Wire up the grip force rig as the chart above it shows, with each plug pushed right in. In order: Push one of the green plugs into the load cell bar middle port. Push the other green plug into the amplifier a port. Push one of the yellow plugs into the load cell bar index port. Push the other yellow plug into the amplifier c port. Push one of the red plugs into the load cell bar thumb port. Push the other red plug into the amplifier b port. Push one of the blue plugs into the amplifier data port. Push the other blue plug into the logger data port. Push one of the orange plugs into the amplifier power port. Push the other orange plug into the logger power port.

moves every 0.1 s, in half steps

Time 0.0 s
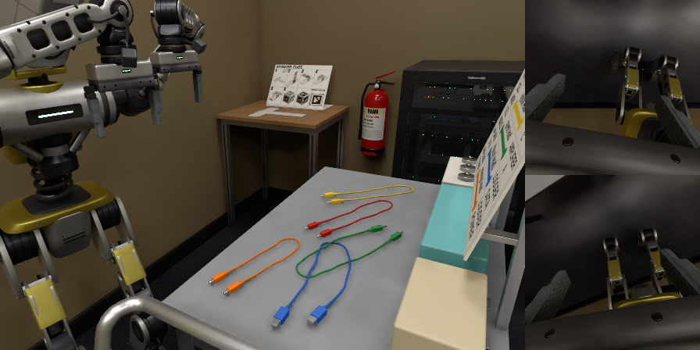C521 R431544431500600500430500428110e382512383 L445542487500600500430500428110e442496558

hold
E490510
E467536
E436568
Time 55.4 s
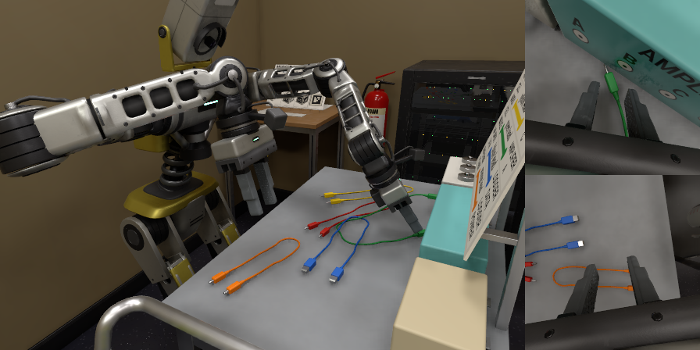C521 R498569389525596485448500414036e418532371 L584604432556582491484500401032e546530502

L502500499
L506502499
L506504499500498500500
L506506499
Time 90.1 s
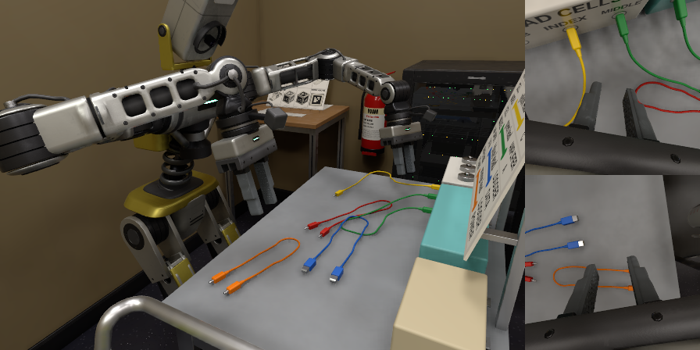C521 R498569389525596485448500414036e418531371 L594592481514595471412498453028e553526558

L459506509498534501500
L460504508498534501500
L460504508496534500500
L459502509496534500500
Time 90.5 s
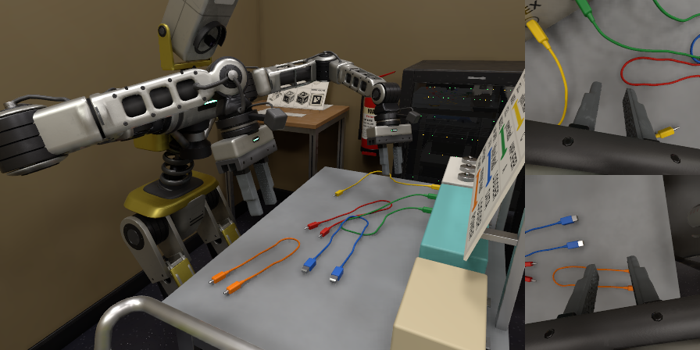C521 R498569389525596485448500414036e418532371 L585593482505594466403497477028e551528565

L459502509498534501500
L459504509498534501500e493500516
L459502509497536499500
L459500509497536499500
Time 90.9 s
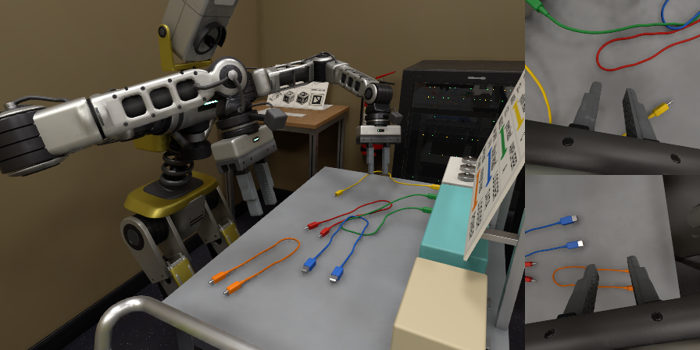C521 R498569389525596485448500414036e418532371 L576593484496593464400498504028e550529569

L459502509498534501500
L459504509498534501500
L459502509497534499500
L460502508497534499500
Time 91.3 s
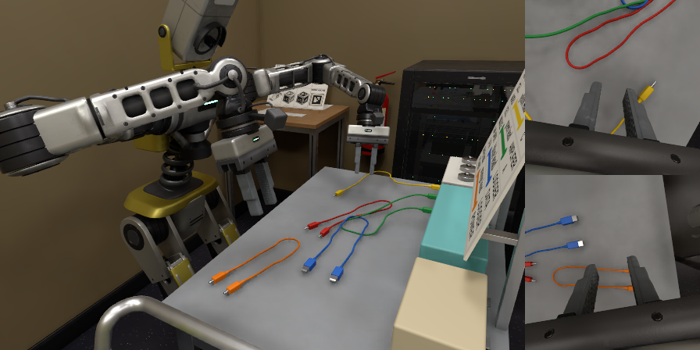C521 R498569389525596485448500414036e418532371 L567594486487593465405498530028e549531572

L460502508498534501500
L459502509498534501500
L460502510497534499500
L460504510497536499500e498498504
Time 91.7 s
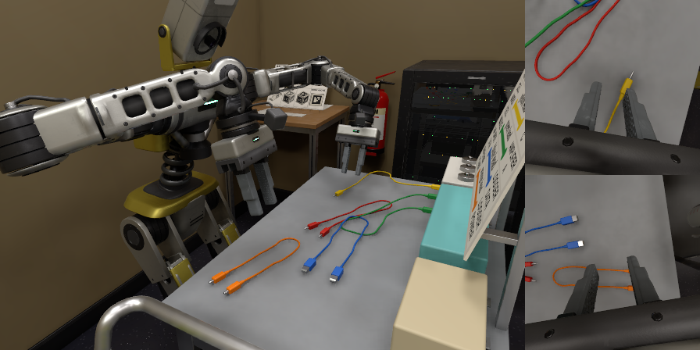C521 R498569389525596485448500414036e418532371 L558594488479592467416499554028e548532574

L461510509498534501500
L469528507498526501500
L478548506500518500500
L489552505
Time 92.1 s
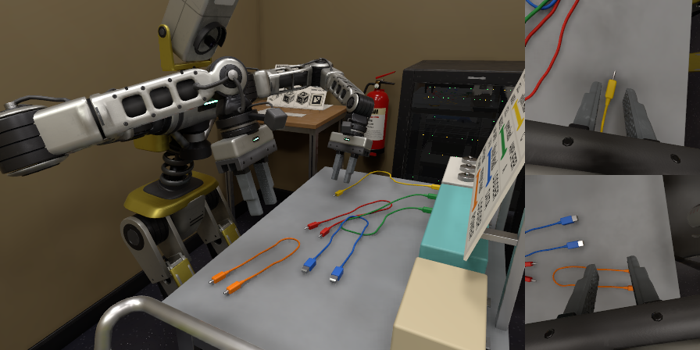C521 R498569389525596485448500414036e418532371 L552601490473592471427499568028e548534574

L497544502500502500500
L500532500
L500522500
L500512500
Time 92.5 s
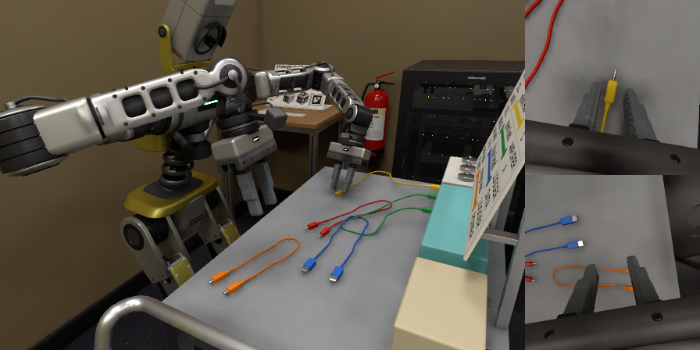C521 R498569389525596485448500414036e418532371 L551608490473592471427499568028e549537573

hold
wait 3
L502502499
hold
L502504499
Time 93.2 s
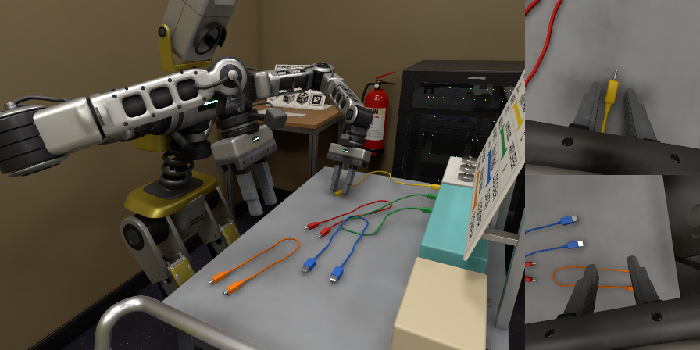C521 R498569389525596485448500414036e418532371 L552608490473592471427499568028e549537573

hold
L503504501
hold
L500502500
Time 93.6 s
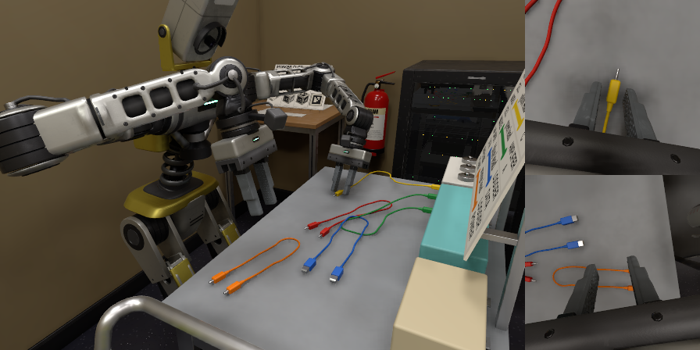C521 R498569389525596485448500414036e418532371 L552609490473592471427499568028e549537572

hold
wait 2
L500500500500500500472
hold
hold
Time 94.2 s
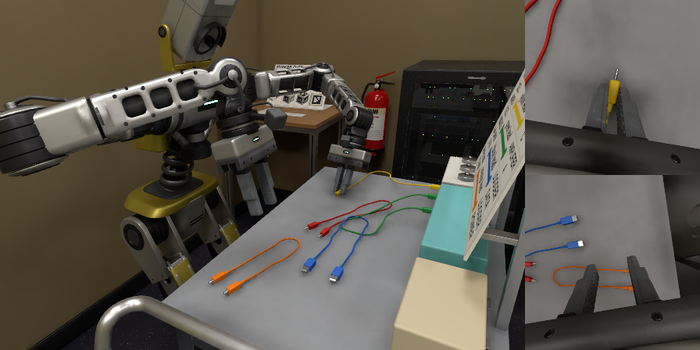C521 R498569389525596485448500414036e418532371 L552609490473592471427499568011e549537572

hold
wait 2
L500490500
L501478502
L500466500
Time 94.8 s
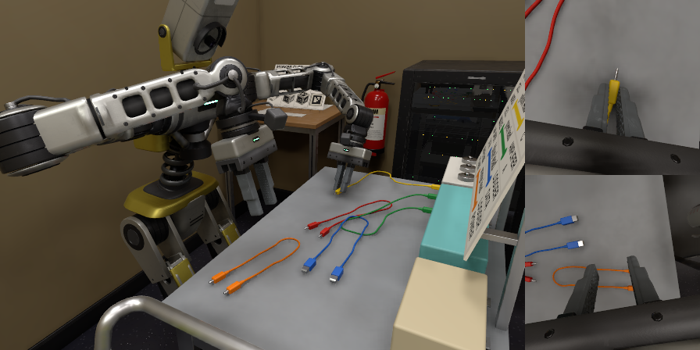C521 R498569389525596485448500414036e418532371 L552607490473592471427500568011e549537573

L501460497500498500500e496480505
L499458487500490500500
L501460474500482500500
L502472464500476500500
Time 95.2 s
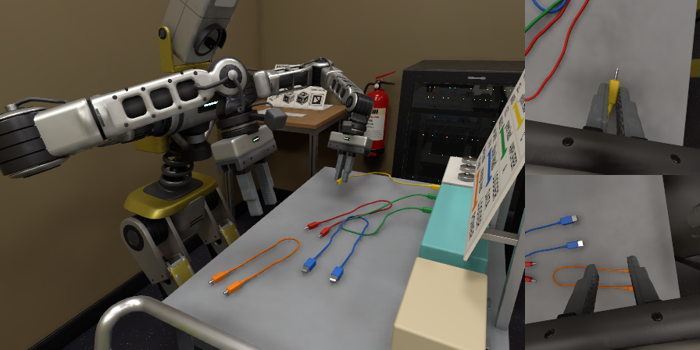C521 R498569389525596485448500414036e419532371 L552598487475592469422500562011e549533573

L502484457498470501500
L503488454498468501500
L504488453500468500500
L503488454500468500500
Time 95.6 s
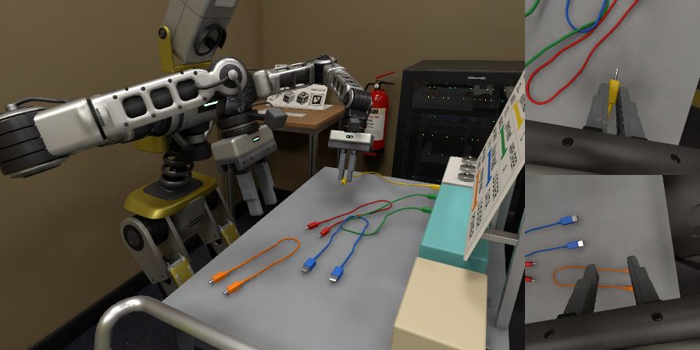C521 R498569389525596485448500414036e419532371 L553595477483592464410499543011e551530567

L504490456499468498500
L505490457499468498500
L503490458500468500500e508478463
L504490456500468500500
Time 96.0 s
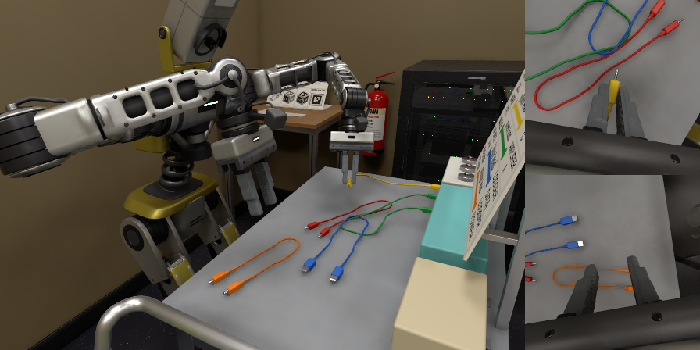C521 R498569389525596485448500414036e419532371 L553593468492592461402500520011e553527560

L503490454500470500500
L504492456500470500500
L505492457500468500500
L503492458500468500500
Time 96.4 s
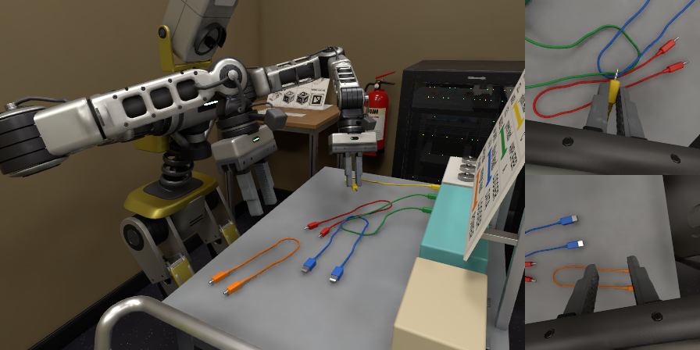C521 R498569389525596485448500414036e419532371 L554591458501592461400500496011e554523550

L506494459499468498500
L511498461499468498500e500482453
L517502462498468501500
L519506463498468501500
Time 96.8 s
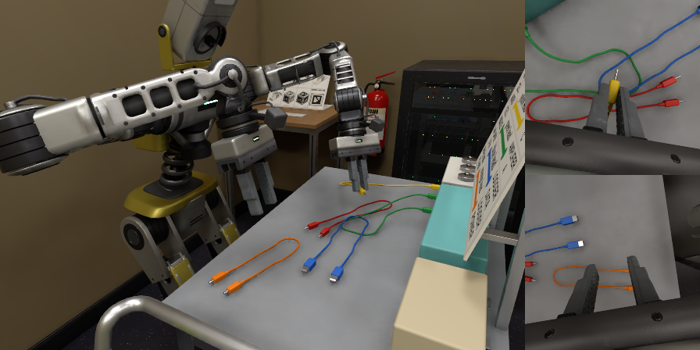C521 R498569389525596485448500414036e418532371 L556590449511592462404500472011e554520540

L520510464500468500500
L519508463500468500500
L518508464500468500500
L519510465500470500500e489496448
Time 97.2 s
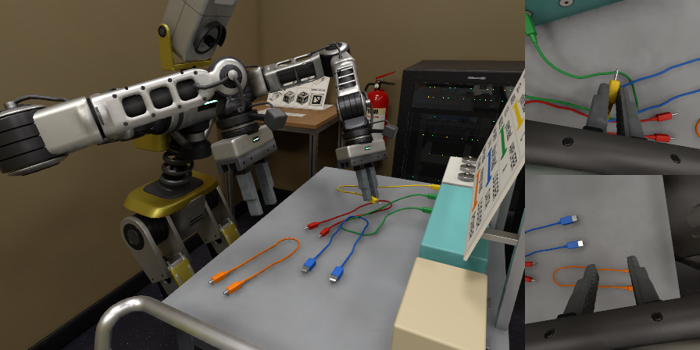C521 R498569389525596485448500414036e418532371 L561592441520592466414500450011e553520529

L520510464500470500500
L520508464500468500500
L520510467500468500500
L520510467499468498500
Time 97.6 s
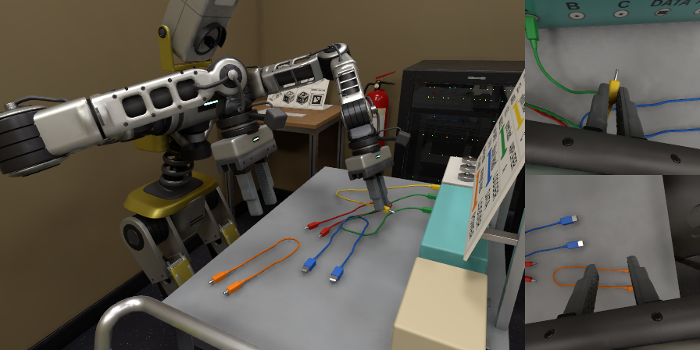C521 R498569389525596485448500414036e418532371 L565595434527592472428500431011e551521518

L520510464499470498500
L524514462500470500500
L528514465500474500500
L527516472500482500500
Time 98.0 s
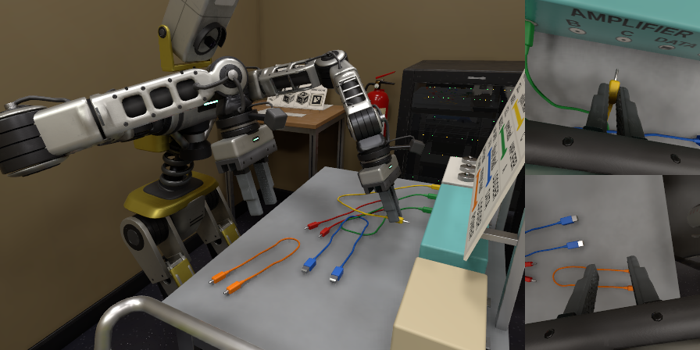C521 R498569389525596485448500414036e418532371 L570597427532592478443500418011e547525506

L527516479499492498500
L522514487
L514510492
L507504496500500500500
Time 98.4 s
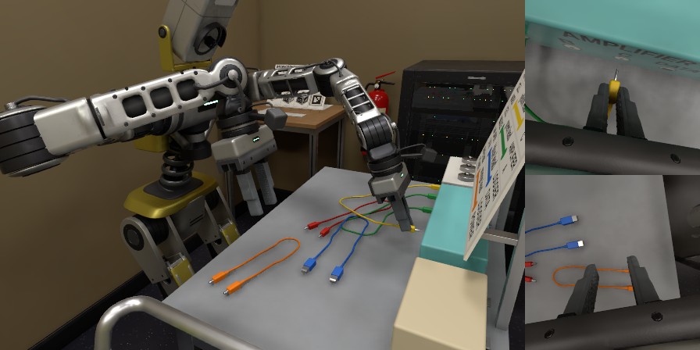C521 R498569389525596485448500414036e418532371 L575600422534592479448500414011e546530502

hold
hold
hold
L501500497
L502500496
